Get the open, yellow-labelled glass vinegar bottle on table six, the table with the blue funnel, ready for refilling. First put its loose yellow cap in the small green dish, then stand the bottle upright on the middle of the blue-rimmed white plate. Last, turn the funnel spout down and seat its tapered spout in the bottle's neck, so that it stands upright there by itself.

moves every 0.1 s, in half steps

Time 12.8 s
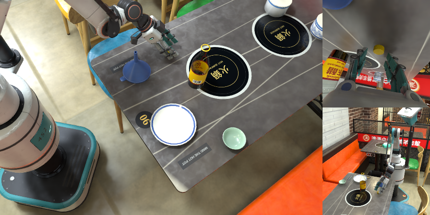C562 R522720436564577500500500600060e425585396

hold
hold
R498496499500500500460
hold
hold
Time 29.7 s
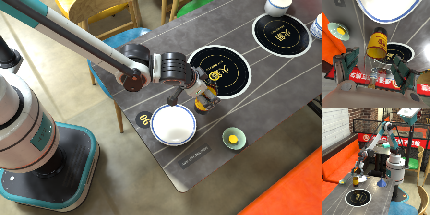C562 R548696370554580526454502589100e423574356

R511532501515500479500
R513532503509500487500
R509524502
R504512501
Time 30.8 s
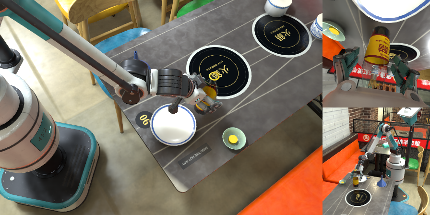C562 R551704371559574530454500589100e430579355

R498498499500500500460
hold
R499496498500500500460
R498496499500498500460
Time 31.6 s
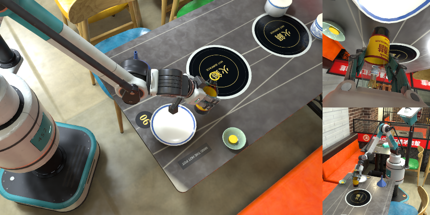C562 R551704371559575531454500589063e431579355

R498492499
R498484499
R498474499
R498468499
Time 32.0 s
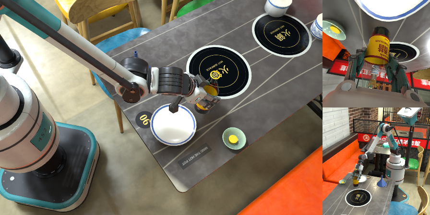C562 R551701371559575530454500589063e429578355

R498464499
R498466499501500498500
R498476499
hold
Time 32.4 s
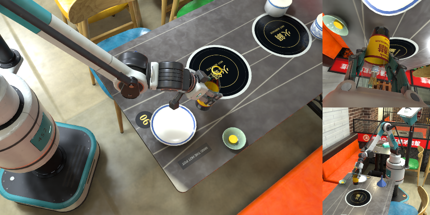C562 R551696371559574531454500589063e425575355

hold
hold
R485496491
R475494484
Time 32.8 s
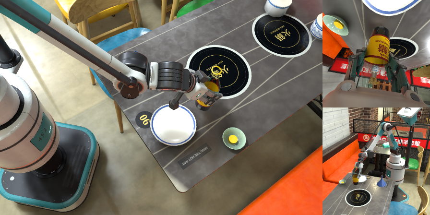C562 R551696370559574531454500589063e424575355

R463494477
R455494470
R445494463
R438496458
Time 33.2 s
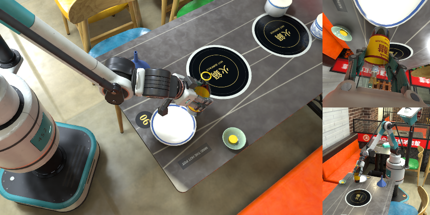C562 R541695364560574531454500589063e419572352

R433498457
R436500461
R445504465
R455504470
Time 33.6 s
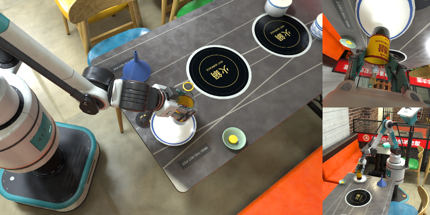C562 R527696355560574531454500589063e412569350

R468504479
R480502487
R488500493
R493498496
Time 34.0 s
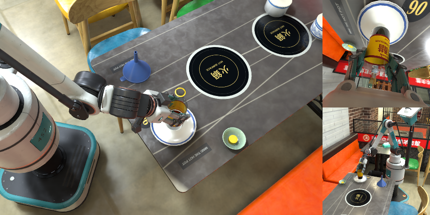C562 R523698352560574531454500589063e411568348

hold
hold
R498506499
R496516499
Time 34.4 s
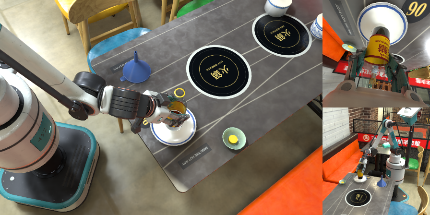C562 R522699352560574531454500589063e412569348

R498514499
R498510499
R498506499
R498504499
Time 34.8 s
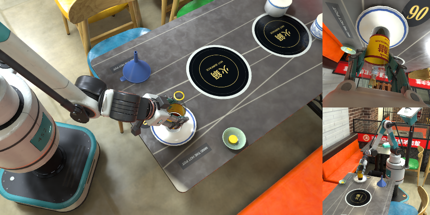C562 R522702351560574531454500589063e415571347

hold
hold
hold
R498498499501500502540
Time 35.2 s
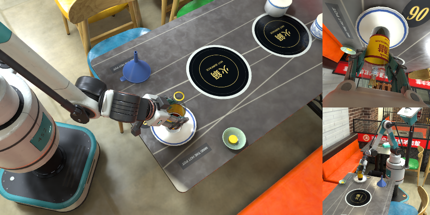C562 R522703351560574531454500589063e416571347

R498498499501500502540
R498498499500500500540
R498498499500500500540
R498496501500500500540
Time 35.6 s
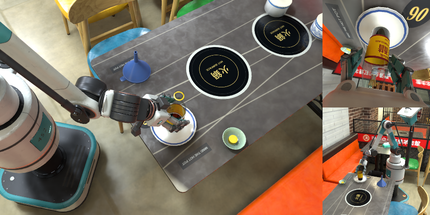C562 R522703351559574531454500589096e416571347

R498496501500500500524
hold
hold
R498498499
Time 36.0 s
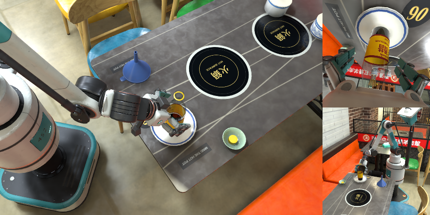C562 R522703351559575531454500589120e416571347

hold
R488496495
R474490486
R452484475
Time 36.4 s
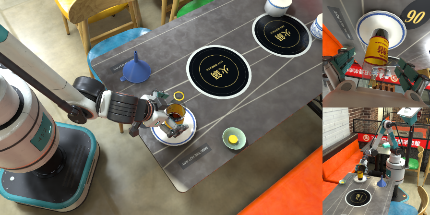C562 R520702350559575531454500589120e414570347

R429480465
R413480477502490499500
R403484509501470498500
R411492540501456496500
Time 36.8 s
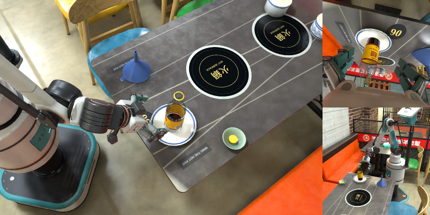C562 R501699347556574537445500583120e402565346

R428498566503446497500
R451502581505442497500
R470504584505440497500
R483506587506440498500
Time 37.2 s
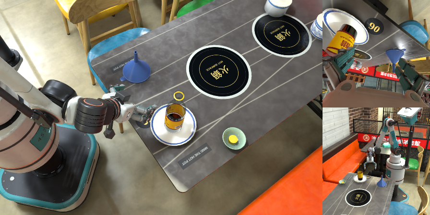C562 R489699363538571559415501553120e405566346

R495508590506440500500
R500510595506440500500
R501516599506440500500
R499526599506446500500
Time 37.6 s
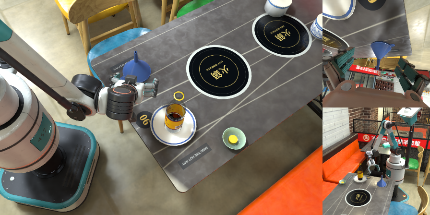C562 R489702384508568573401500510120e418572349

R499538593506458500500
R497540577504474501500
R495532551502488499500
R495520528502496499500
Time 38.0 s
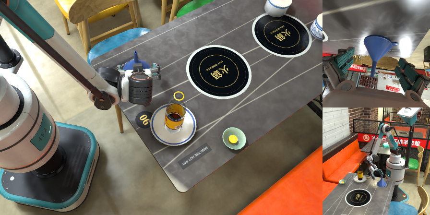C562 R488711400492567574401500489120e431579355

R497510513
R500502506
hold
hold
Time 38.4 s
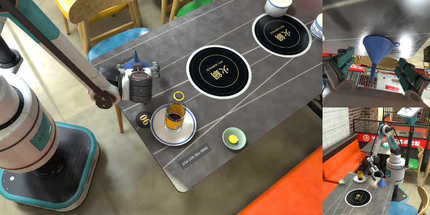C562 R488712403491566575401500488120e433581356

hold
R497508513
R495518530
R494526541
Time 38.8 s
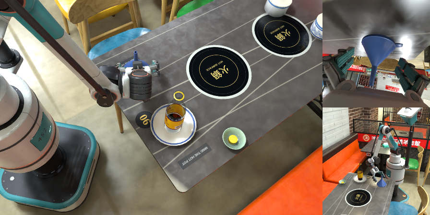C562 R488715407491566575401500488120e435582358

R494530541
R493528531
R495524520
R497518511
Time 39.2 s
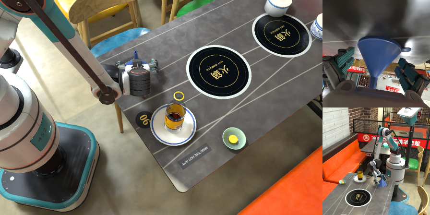C562 R487722414491566575401500489120e440587362

R497512505
R496504501
hold
hold
R499498498500498500475
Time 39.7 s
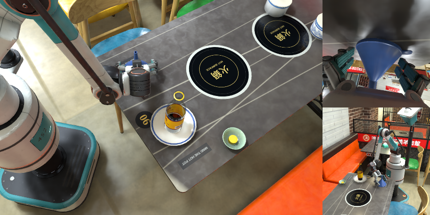C562 R487724414491566575401500489120e442589363

hold
hold
hold
R498496501
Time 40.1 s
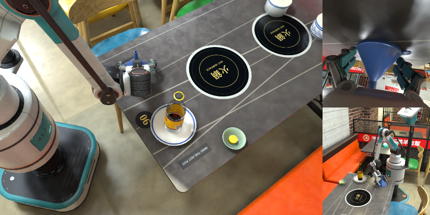C562 R487724414491566575401500488110e442589363

hold
R498494499
R499480498498500499500
R503458495493500498500
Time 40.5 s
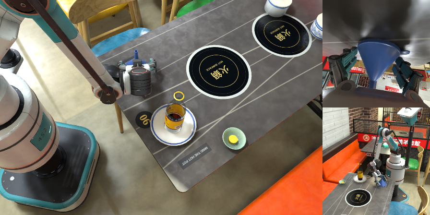C562 R487722414491567574401500488108e440587363

R510436489481500497500
R518422481468500496500
R522422472455500493500
R523430463446500491500
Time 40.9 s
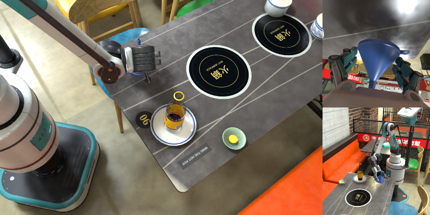C562 R491707410492582556401500487108e420573364

R522438459442500490500
R522442459442498490500
R524444459442498490500
R526446456441500488500
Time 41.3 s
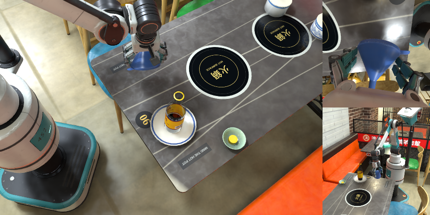C562 R496694401498599515401500486108e405566367

R526446456441498488500
R524446457441498488500
R524448457439498489500
R524450457439498489500
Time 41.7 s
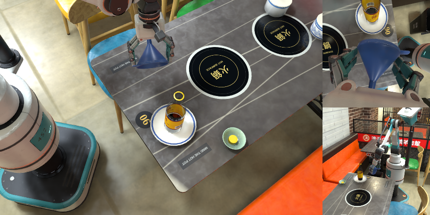C562 R502683392506596471401501484107e402566371

R524450457441498488500
R521448455441498488500
R521448455441498486500
R522448457441498486500
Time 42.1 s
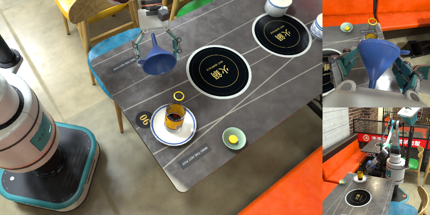C562 R508672382515573434402503481107e406568376

R520446458439498487500
R520446458439498487500
R518448458441498486500
R516450459441498486500
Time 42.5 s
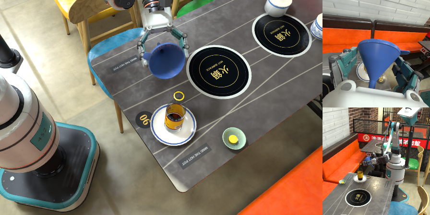C562 R513660373522536409403503478107e414573382

R518450458441498486500
R518452458441498486500
R518452458441500486500
R517452461441500486500
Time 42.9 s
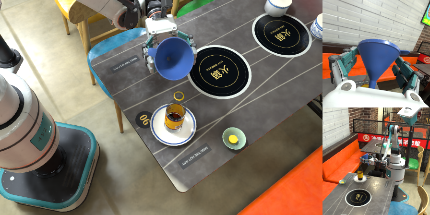C562 R517651365525497403403503475107e425580385

R517454461441500486500
R514458459441500486500
R514464459443498488500
R512474460450498490500
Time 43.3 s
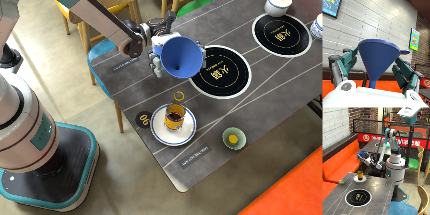C562 R521640355522449417404501473107e437588382

R509490465465500493500
R507504471480500495500
R502506483491500498500
R500502492496500501500
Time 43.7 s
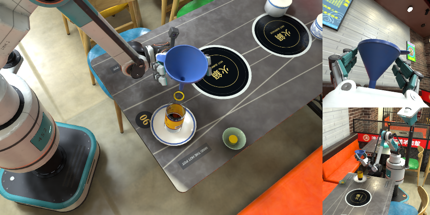C562 R523640350520434427404500473107e445594378

R497498495
hold
hold
hold
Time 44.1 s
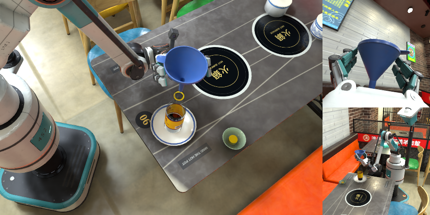C562 R523640349521434428404499473107e445595377

R498508501
R496518501502500499500
R496522501
R498524499
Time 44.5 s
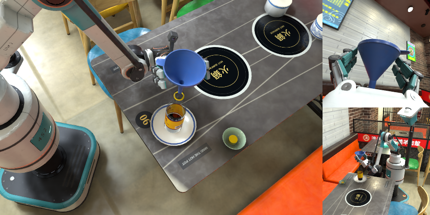C562 R523645350521435427404500473107e447597378

R498524499
R497524497
R497524497
R498522499
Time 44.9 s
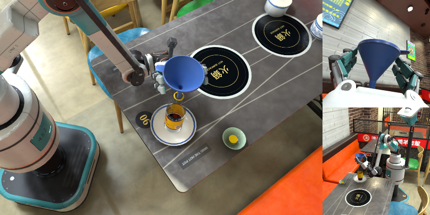C562 R523651350521434427404500473107e451602379

R498522499
R498522499
R498520499
R498514499
